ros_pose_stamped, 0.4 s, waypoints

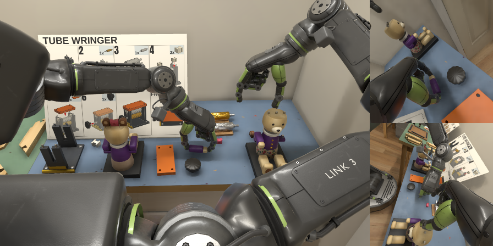R 417 -396 192, -17 6 -98, 31 95 1, 45, tips 15 6 125, 15 88 125, 6 44 74, -10 40 66, -21 39 59. L 433 -264 27, 0 0 -100, 16 99 0, 31, tips 15 -15 124, 15 -76 125, 6 -45 63, -10 -43 56, -22 -42 51. Camera -109 -205 546, 78 -3 -62, -4 -100 0
right_pose: {position: {x: 0.4170, y: -0.3957, z: 0.1921}, orientation: {x: -0.154, y: -0.984, z: -0.017, w: 0.087}}
right_gripper: {position: 0.0450}
right_thumb: {thumb_x: 0.0153, thumb_y: 0.0058, thumb_z: 0.1245}
right_index: {index_x: 0.0148, index_y: 0.0879, index_z: 0.1254}
right_middle: {middle_x: 0.0062, middle_y: 0.0437, middle_z: 0.0742}
right_ring: {ring_x: -0.0101, ring_y: 0.0400, ring_z: 0.0659}
right_little: {little_x: -0.0213, little_y: 0.0389, little_z: 0.0593}
left_pose: {position: {x: 0.4335, y: -0.2643, z: 0.0272}, orientation: {x: 0.082, y: 0.997, z: 0.001, w: 0.002}}
left_gripper: {position: 0.0306}
left_thumb: {thumb_x: 0.0149, thumb_y: -0.0149, thumb_z: 0.1242}
left_index: {index_x: 0.0151, index_y: -0.0763, index_z: 0.1252}
left_middle: {middle_x: 0.0062, middle_y: -0.0446, middle_z: 0.0628}
left_ring: {ring_x: -0.0099, ring_y: -0.0428, ring_z: 0.0556}
left_little: {little_x: -0.0219, little_y: -0.0418, little_z: 0.0508}

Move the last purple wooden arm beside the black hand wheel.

right_pose: {position: {x: 0.4171, y: -0.3955, z: 0.1922}, orientation: {x: -0.154, y: -0.984, z: -0.017, w: 0.087}}
right_gripper: {position: 0.0448}
right_thumb: {thumb_x: 0.0152, thumb_y: 0.0057, thumb_z: 0.1245}
right_index: {index_x: 0.0148, index_y: 0.0875, index_z: 0.1254}
right_middle: {middle_x: 0.0062, middle_y: 0.0435, middle_z: 0.0740}
right_ring: {ring_x: -0.0102, ring_y: 0.0399, ring_z: 0.0659}
right_little: {little_x: -0.0215, little_y: 0.0396, little_z: 0.0586}
left_pose: {position: {x: 0.4339, y: -0.2637, z: 0.0204}, orientation: {x: 0.082, y: 0.997, z: 0.001, w: 0.002}}
left_gripper: {position: 0.0153}
left_thumb: {thumb_x: 0.0160, thumb_y: -0.0370, thumb_z: 0.1203}
left_index: {index_x: 0.0175, index_y: -0.0542, index_z: 0.1204}
left_middle: {middle_x: 0.0062, middle_y: -0.0446, middle_z: 0.0627}
left_ring: {ring_x: -0.0100, ring_y: -0.0431, ring_z: 0.0553}
left_little: {little_x: -0.0215, little_y: -0.0418, little_z: 0.0508}
